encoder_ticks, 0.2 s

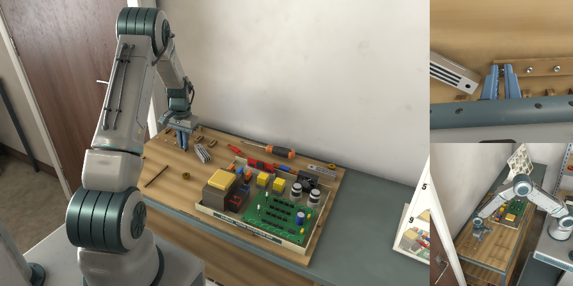R joints -25 46 2 95 -2 40 22, 554 243 35, 0 0 -100, -11 99 0, 8. Torso joints 555. Base. Camera -158 -390 702, 67 47 -57, 56 -83 -2
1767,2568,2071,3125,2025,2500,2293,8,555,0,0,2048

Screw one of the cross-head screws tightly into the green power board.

1767,2559,2071,3126,2025,2508,2293,0,555,0,0,2048
